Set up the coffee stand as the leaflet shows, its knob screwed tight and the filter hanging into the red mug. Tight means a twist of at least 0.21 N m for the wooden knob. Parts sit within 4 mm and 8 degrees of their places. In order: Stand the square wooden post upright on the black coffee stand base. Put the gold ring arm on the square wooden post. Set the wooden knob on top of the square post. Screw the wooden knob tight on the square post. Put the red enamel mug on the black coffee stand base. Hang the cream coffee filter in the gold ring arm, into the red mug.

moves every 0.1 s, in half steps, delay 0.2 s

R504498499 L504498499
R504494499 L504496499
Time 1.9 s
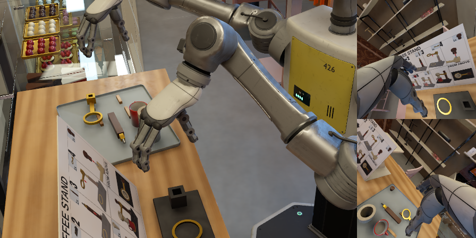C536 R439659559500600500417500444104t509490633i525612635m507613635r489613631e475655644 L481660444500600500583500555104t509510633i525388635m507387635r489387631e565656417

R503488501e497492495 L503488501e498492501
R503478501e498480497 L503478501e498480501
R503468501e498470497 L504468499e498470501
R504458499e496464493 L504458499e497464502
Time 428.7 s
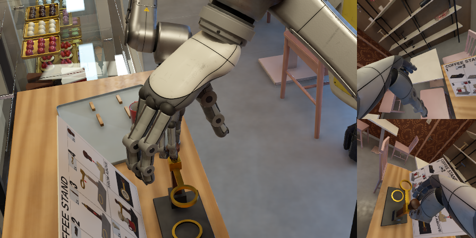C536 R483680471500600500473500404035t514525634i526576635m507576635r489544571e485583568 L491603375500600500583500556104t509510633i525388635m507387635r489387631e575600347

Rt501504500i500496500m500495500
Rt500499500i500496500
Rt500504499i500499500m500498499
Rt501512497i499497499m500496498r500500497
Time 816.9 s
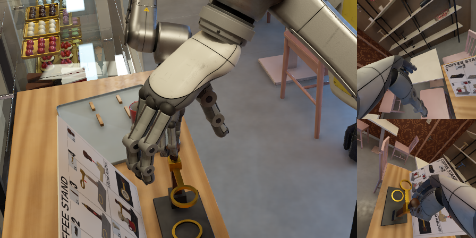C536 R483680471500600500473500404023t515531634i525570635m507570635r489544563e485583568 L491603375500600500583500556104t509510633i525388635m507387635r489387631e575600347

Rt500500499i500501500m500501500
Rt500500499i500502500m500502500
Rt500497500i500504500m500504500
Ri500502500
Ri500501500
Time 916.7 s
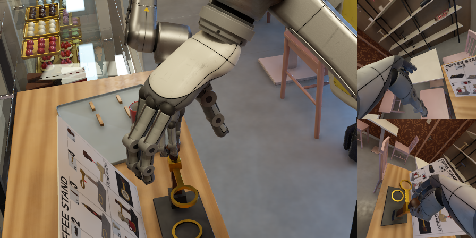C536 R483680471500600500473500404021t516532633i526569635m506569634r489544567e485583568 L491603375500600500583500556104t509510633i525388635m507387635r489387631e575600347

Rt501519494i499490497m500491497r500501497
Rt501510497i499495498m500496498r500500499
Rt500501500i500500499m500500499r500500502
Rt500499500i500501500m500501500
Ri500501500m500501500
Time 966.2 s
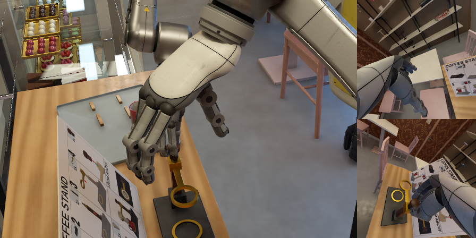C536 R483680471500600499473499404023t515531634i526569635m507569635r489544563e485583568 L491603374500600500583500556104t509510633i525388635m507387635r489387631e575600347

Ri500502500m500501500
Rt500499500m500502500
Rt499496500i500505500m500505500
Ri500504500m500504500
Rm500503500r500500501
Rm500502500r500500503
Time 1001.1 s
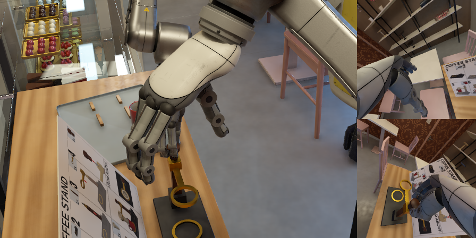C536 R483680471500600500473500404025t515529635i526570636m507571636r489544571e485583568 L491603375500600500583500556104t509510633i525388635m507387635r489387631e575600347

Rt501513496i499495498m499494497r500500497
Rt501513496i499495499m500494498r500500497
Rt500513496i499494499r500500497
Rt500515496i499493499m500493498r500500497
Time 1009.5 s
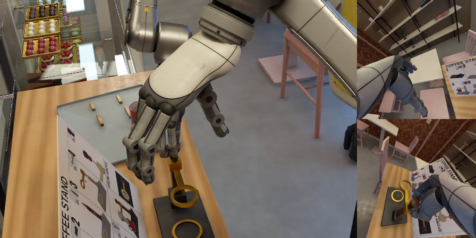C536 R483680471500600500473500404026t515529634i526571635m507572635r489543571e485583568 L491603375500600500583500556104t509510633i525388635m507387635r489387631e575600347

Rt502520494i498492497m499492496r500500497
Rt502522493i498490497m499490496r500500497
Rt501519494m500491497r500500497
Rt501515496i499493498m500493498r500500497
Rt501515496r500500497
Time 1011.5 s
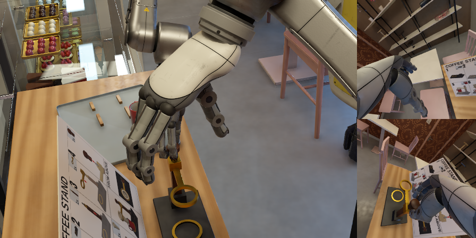C536 R483680471500600500473500404034t514525634i526575635m506576635r489544567e485583568 L491603374500600500583500556104t509510633i525388635m507387635r489387631e575600347

Rr500500502
Rt501504500i500497500m500497500
Rt501505500i500496500m500495500
hold
Rt501504500i500496500m500495500
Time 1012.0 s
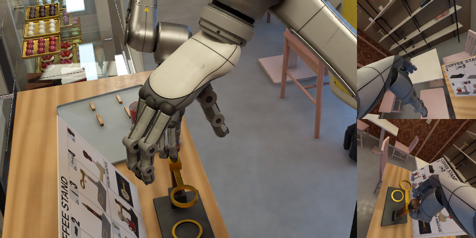C536 R483680471500600500473500404030t515528634i526574635m506574635r489544571e485583568 L491603374500600500583500556104t509510633i525388635m507387635r489387631e575600347

Rt500499500i500496500
Rt500499500i500499500m501500500
Rt501508498i500499499m500497498r500500499
Rt501515497i499496499m500495498r500500497
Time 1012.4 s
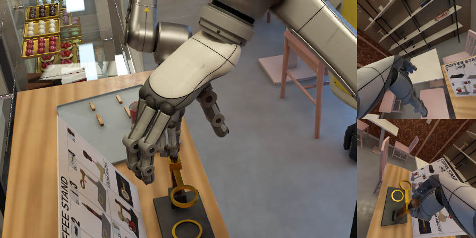C536 R483680471500600500473500404026t515529634i526570635m506570635r489544571e485583568 L491603375500600500583500556104t509510633i525388635m507387635r489387631e575600347

Rt501511497i499497499m500496498
Rt501511497i499496499m500495498r500500497
Rt501512497i499495499m500493498r500500497
Rt501515496i499494499m500492498r500500497
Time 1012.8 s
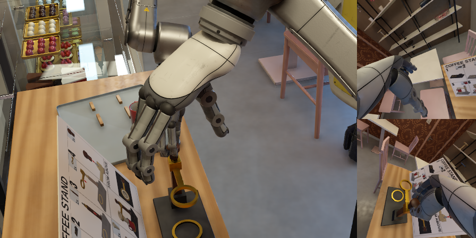C536 R483680471500600500473500404023t515531634i525570635m507570635r489544568e485583568 L491603375500600500583500556104t509510633i525388635m507387635r489387631e575600347

Rt501515496r500500497
Rt500508498i500497499m500497499r500500499
Rt500501500i500501500m500501500r500500502
Rt500499500
Ri500501500m500501500
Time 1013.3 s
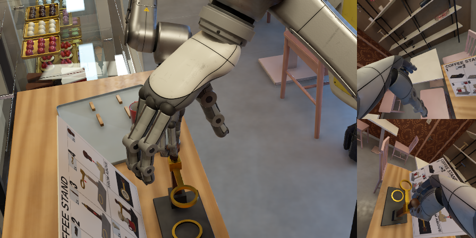C536 R483680471500600500473500404023t515531634i525570635m507570635r489544565e485583568 L491603375500600500583500556104t509510633i525388635m507387635r489387631e575600347

Rt500499500i500501500m500501500
Ri500502500m500502500
Rt500497500i500504500m500504500
Ri500502500
hold
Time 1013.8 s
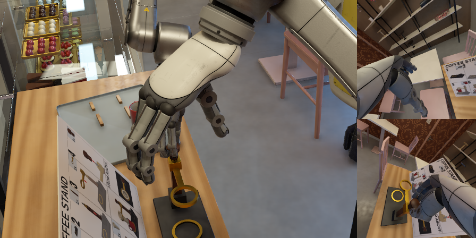C536 R483680471500600500473500404029t515528634i525573635m507573635r489544567e485583568 L491603374500600500583500556104t509510633i525388635m507387635r489387631e575600347

Ri500501500m500501500r500500502
Rt500499500i500502500m500501500r500500503
Rr500500503
Rt500499500m500501500
Ri500501500r500500501
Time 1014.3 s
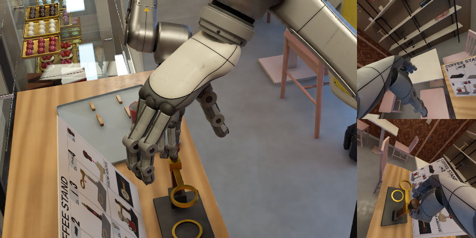C536 R483680471500600500473500404034t515526634i525575635m507576635r489544569e485583568 L491603374500600500583500556104t509510633i525388635m507387635r489387631e575600347

Rt501503500i500498500m500496500r500500501
Rt501504500i500496500m500495500
Rt501504500m500495500
Rt501504500i500496500m500496500
Rt500501500i500497500m500497500
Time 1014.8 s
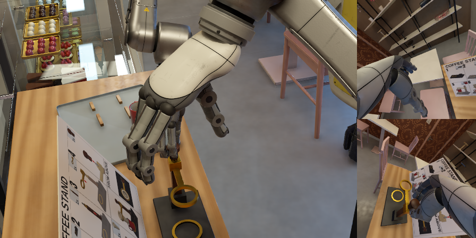C536 R483680471500600500473500404028t515529634i525573635m507572635r489544571e485583568 L491603375500600500583500556104t509510633i525388635m507387635r489387631e575600347

Rt500502499i501500500m500498499
Rt501510497i500497499m499495498r500500498
Rt502518495i499494498m499492497r500500497
Rt502520494i499492498m499491496r500500497
Rt501520494i499492498m500490496r500500497
Rt501514496i499494498m500492497r500500497
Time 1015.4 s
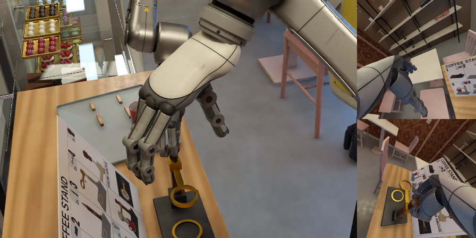C536 R483680471500600500473500404023t515531633i526570635m506570635r489544570e485583568 L491603375500600500583500556104t509510633i525388635m507387635r489387631e575600347

Rt500514496r500500497
Rt500515496r500500497
Rt500508499i500497500m500496499r500500499
Rt500501500i500500501m501500500r500500502
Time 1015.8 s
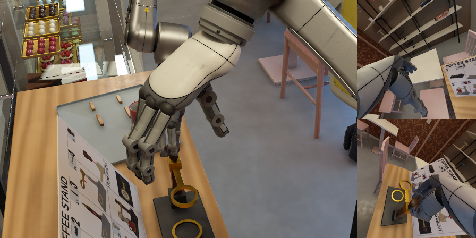C536 R483680471500600500473500404022t515531633i526569634m506569635r489544566e485583568 L491603375500600500583500556104t509510633i525388635m507387635r489387631e575600347

Rt500499500m500501500
Ri500501500
Rt500500499i500501499m500501499
Rt500500499i500502499
Rt500497500i500504500m500504500
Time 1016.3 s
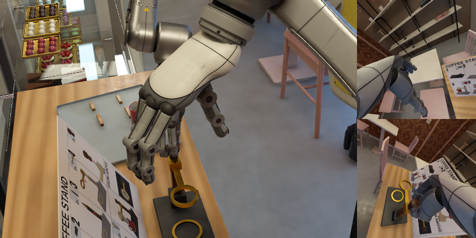C536 R483680471500600500473500404026t515529634i526570635m507571635r489544567e485583568 L491603374500600500583500556104t509510633i525388635m507387635r489387631e575600347

Ri500503500
Rm500502500
Ri500501500m500502500r500500502
Rt500499500i500502500r500500503
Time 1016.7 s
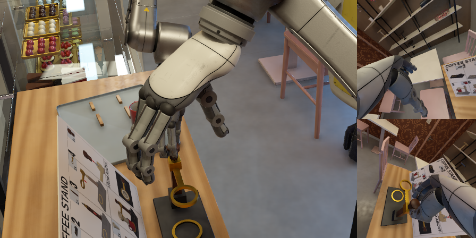C536 R483680471500600500473500404032t515526634i526574635m507575635r489544567e485583568 L491603374500600500583500556104t509510633i525388635m507387635r489387631e575600347

Ri500502501m500502501r500500503
Rr500500502
Rr500500502
Rt500502501i500498500m500497500
Rt501504501i500495500m500495500
Ri500495500m500495500
Rt501505500i500495500m500495500
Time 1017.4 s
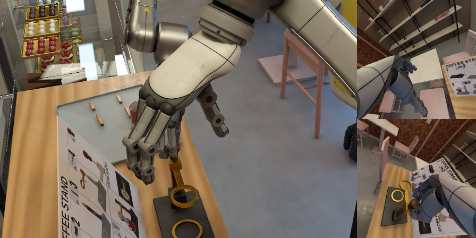C536 R483680471500600500473500404033t515526634i526575635m507575635r489544571e485583568 L491603374500600500583500556104t509510633i525388635m507387635r489387631e575600347

Rt500504499i500498499m500498499
Rt501512497i499496499m500496498r500500498
Rt502519494i499492497m500492496r500500497
Rt502521493i498491497m500491496r500500497
Rt502522493i498490497m499489496r500500497
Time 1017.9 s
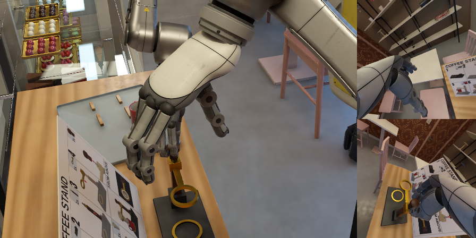C536 R483680471500600500473500404023t515531634i526570635m507571635r489544570e485583568 L491603375500600500583500556104t509510633i525388635m507387635r489387631e575600347

Rt502521493r500500497
Rt502521493i499490497r500500497
Rt501521493r500500497
Rt501521494m500491497r500501497
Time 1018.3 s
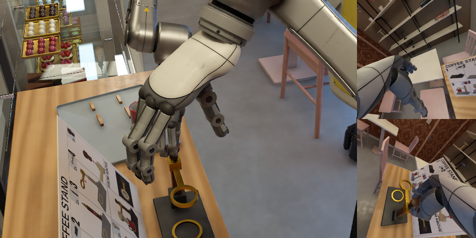C536 R483680471500600500473500404022t516532634i525569635m506569635r489544566e485583568 L491603375500600500583500556104t509510633i525388635m507387635r489387631e575600347

Rt500510498i499495499m500495499r500500499
Rt500500499i499500500m500499500r500500502
Rt500499500i499501500m500501500
Ri500501500
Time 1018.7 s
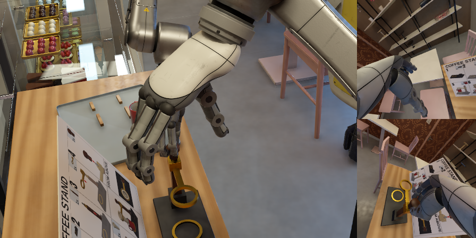C536 R483680471500600500473500404022t515531634i526569635m506570635r489544564e485583568 L491603375500600500583500556104t509510633i525388635m507387635r489387631e575600347

Rt500501500i500501500m500501500
Rt500500499i500502500m500502500
Rt500497500i500504500m500505500
Rt499496500
Rt500497500i500502500
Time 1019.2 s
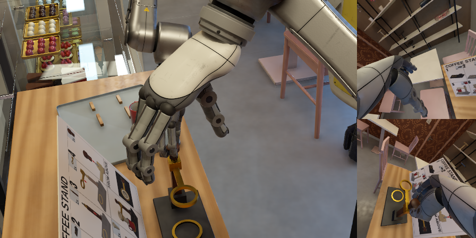C536 R483680471500600500473500404028t515528634i525572635m506573635r489544566e485583568 L491603375500600500583500556104t509510633i525388635m507387635r489387631e575600347

Ri500501500r500499502
Rt500499500i500502500r500499504
Rm501501500
Rr500500503
hold
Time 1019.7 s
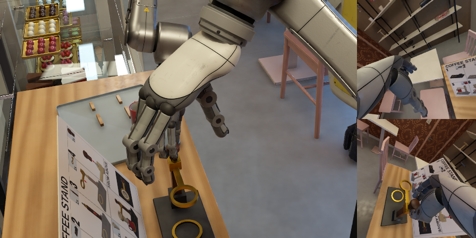C536 R483680471500600500473500404034t514525634i525575635m506576635r489543569e485583568 L491603374500600500583500556104t509510633i525388635m507387635r489387631e575600347

Rt501503500i500498500m500496500
Rt501505500i500496500m500495500r500500501
Rm500495500
Rt501504500i500496500m500495500
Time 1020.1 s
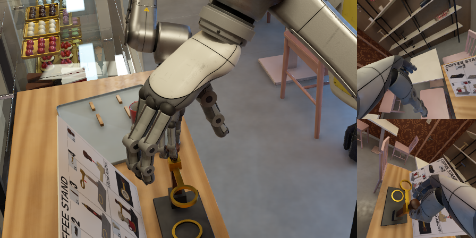C536 R483680471500600500473500404033t515526634i525575635m507575635r489543571e485583568 L491603374500600500583500556104t509510633i525388635m507387635r489387631e575600347

Rt501503500i500497500
Rt500498500i500496500m500499500
Rt500506499i500499500m500497499r500500499
Rt501515496i499496499m500493497r500500497
Rt502518495i499495498m500492497
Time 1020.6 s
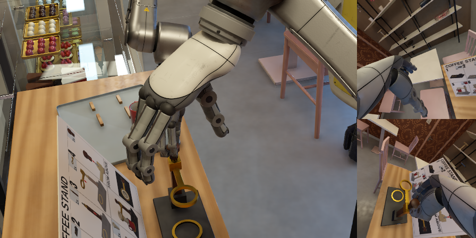C536 R483680471500600500473500404025t515529634i525570635m507570635r489543571e485583568 L491603374500600500583500556104t509510633i525388635m507387635r489387631e575600347

Rt501515496r500500497
Rt501515496i499493498m499491497r500500497
Rt500508498i500497499m500496498r500500499
Rt500499500i500500501m501500500r500500502
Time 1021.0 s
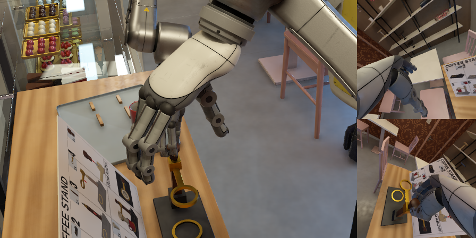C536 R483680471500600500473500404022t515531634i525569635m507570635r489543567e485583568 L491603375500600500583500556104t509510633i525388635m507387635r489387631e575600347

Ri500501500m500501500r500500502
Ri500501500m500501500
Rt500500499i500501500m500501500
Rt500499500i500502500m500502500
Rt499496500i500504500m500504500
hold
Rt500498500m500503500r500500501
Ri500502500m500502500
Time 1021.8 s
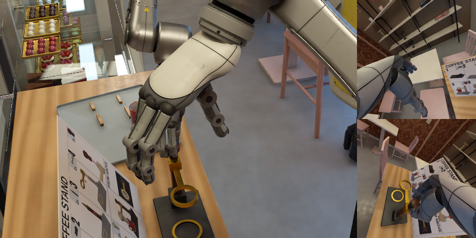C536 R483680471500600500473500404031t515527634i525573635m507574635r489543569e485583568 L491603374500600500583500556104t509510633i525388635m507387635r489387631e575600347

Rr500500502
Rt500499500
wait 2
Rt500503500i500498500m500496500
Rt501504500i500496500m500495500
Rm500495500
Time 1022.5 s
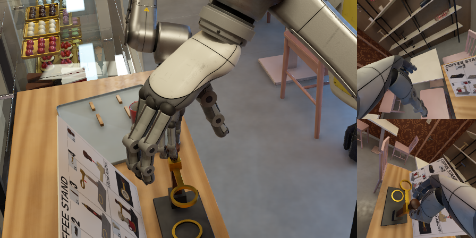C536 R483680471500600500473500404035t514525634i525576635m507577635r489543571e485583568 L491603374500600500583500556104t509510633i525388635m507387635r489387631e575600347

Rt500503501i500496501m500495500
Rt500503501i500496501
Rt500499500i500499500m500499500
Rt500506498i500498499m499497499r500500499
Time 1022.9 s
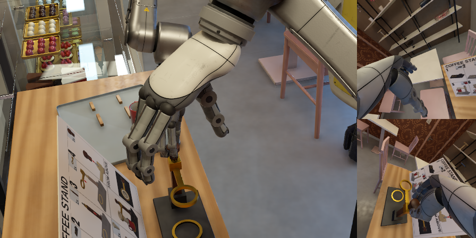C536 R483680471500600500473500404026t515529635i525571636m507571636r489543571e485583568 L491603375500600500583500556104t509510633i525388635m507387635r489387631e575600347

Rt501512496i499496498m499494497r500500497
Rt501514496i499495498m499493497
Rt501514496i499495498m500493497r500500497
Rt501515496i499493498m500492497r500500497
Rt501515496r500500497
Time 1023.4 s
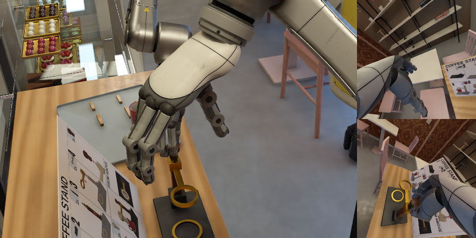C536 R483680471500600500473500404023t515531633i525569635m506569635r489543568e485583568 L491603375500600500583500556104t509510633i525388635m507387635r489387631e575600347

Rt501515496r500500497
Rt500508498i500497499m500496499r500500499
Rt500501500i500501500m500501500r500500502
Rt500499500
Ri500501500m500501500
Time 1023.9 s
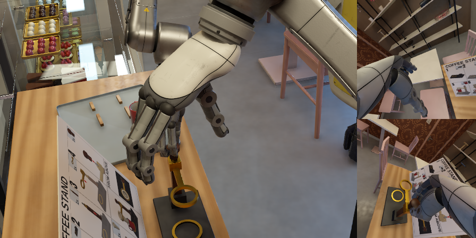C536 R483680471500600500473500404024t515530634i525570635m507570635r489543565e485583568 L491603375500600500583500556104t509510633i525388635m507387635r489387631e575600347

Rt500499500i500501500m500501500
Ri500502500m500501500
Rt500497500i500503500m500504500
Rm500503500
hold
Ri500502500m500502500r500500502
Rt500499500m500502500r500500503
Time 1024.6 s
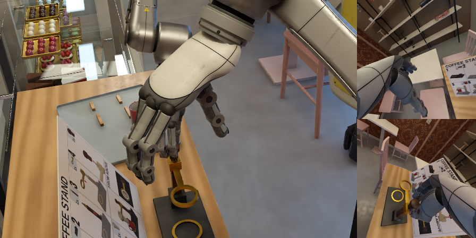C536 R483680471500600500473500404031t515527634i525573635m507574635r489543567e485583568 L491603374500600500583500556104t509510633i525388635m507387635r489387631e575600347

Ri500502500r500500504
hold
hold
Rt500503501i500498501m500496500
Rt501504501i500497501m500495500
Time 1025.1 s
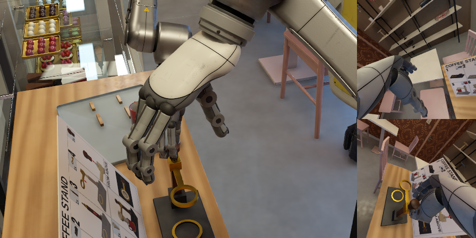C536 R483680471500600500473500404035t514525634i525576635m507576635r489543571e485583568 L491603374500600500583500556104t509510633i525388635m507387635r489387631e575600347

Rt501504500i500496500m500495500
Rt501505500i500494500m500496500
Rt501507498i500496499m500498499
Rt501515496i499494498m500494497r500500497
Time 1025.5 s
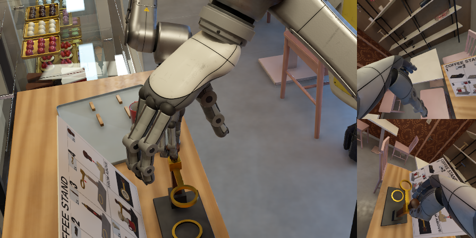C536 R483680471500600500473500404026t515529634i525572635m507571635r489543571e485583568 L491603375500600500583500556104t509510633i525388635m507387635r489387631e575600347

Rt502520493i499492497m500492496
Rt501519495r500500497
Rt501519494i499492498m500491497r500500497
Rt501519494i499491498r500500497
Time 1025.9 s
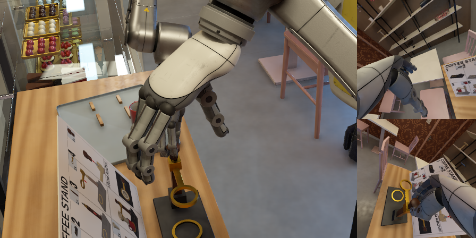C536 R483680471500600500473500404022t516532634i525570635m507570634r489543568e485583568 L491603375500600500583500556104t509510633i525388635m507387635r489387631e575600347

Rt501520494r500500497
Rt501519494r500501497
Rt501519494i499492497r500501497
Rt500510498i499496499m500496499r500500499
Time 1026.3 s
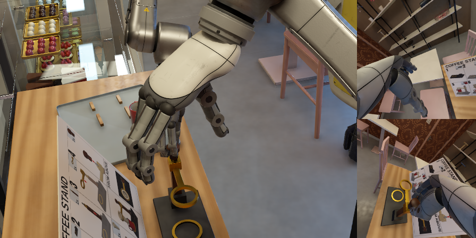C536 R483680471500600500473500404022t516532634i526569635m507570635r489544564e485583568 L491603375500600500583500556104t509510633i525388635m507387635r489387631e575600347

Rt500501500i500501500m500499500r500499502
Rt500499500m500501500
Ri500501500
Rt500500499i500501500m500501500
Ri500502500m500502500
Rt499496500i500505500m500505500
Rt499495500m500505500r500500503
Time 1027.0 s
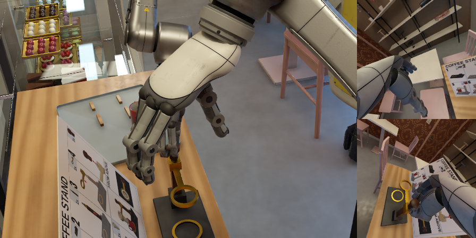C536 R483680471500600500473500404026t515529634i526571635m507572635r489543565e485583568 L491603374500600500583500556104t509510633i525388635m507387635r489387631e576600347

Rr500500504
Rt500498500i500502500r500500505
hold
hold
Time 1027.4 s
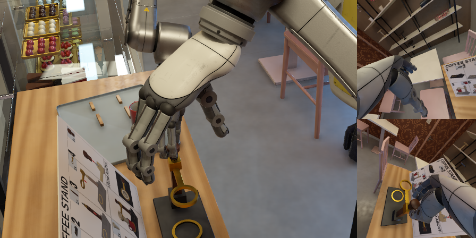C536 R483680471500600500473500404036t514524634i526576635m507577635r489543569e485583568 L491603374500600500583500556104t509510633i525388635m507387635r489387631e575600347

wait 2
Rt500503500i500497500m500497500r500500501
Rt501505500i500496500m500495500
Ri500496500
Rt501504500i500496500m500495500
Rt500503500i500496500m500496500
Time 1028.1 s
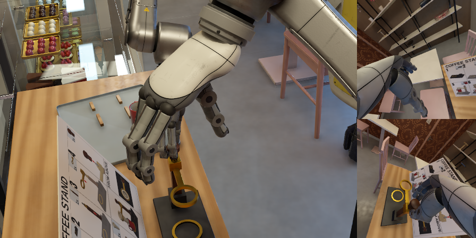C536 R483680471500600500473500404030t515528634i526574635m507573635r489543572e485583568 L491603374500600500583500556104t509510633i525388635m507387635r489387631e575600347

Rt500499500i500501500m499500500
Rt500507498i499498499m500497498r500500498
Rt501515496i499495498m500493497r500500497
Rt502520494i499491497m500491496r500500497
Rt501515496i499494499m499493498r500500497
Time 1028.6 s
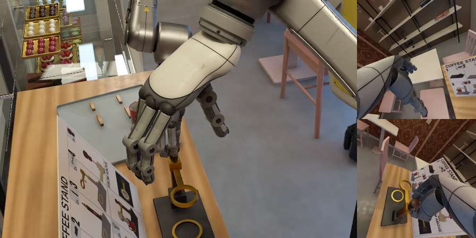C536 R483680471500600500473500404025t515530634i525571635m507570635r489543571e485583568 L491603375500600500583500556104t509510633i525388635m507387635r489387631e575600347

Rt501514497i499494499m499492498r500500497
Rt501514497r500500497
Rt501514496r500500497
Rt501514496m500493497r500501497
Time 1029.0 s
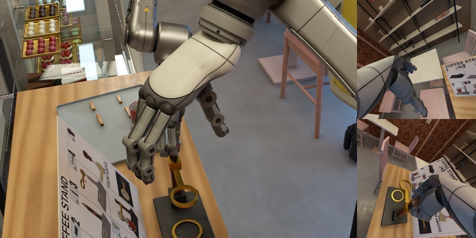C536 R483680471500600500473500404022t515531634i525569635m506569635r489543567e485583568 L491603375500600500583500556104t509510633i525388635m507387635r489387631e575600347

Rt501513496m500494497r500501497
Rt500507499i500497500m500497499r500500499
Rt500500501i500499500m500500501r500499502
Rt500499500i500501500m500501500
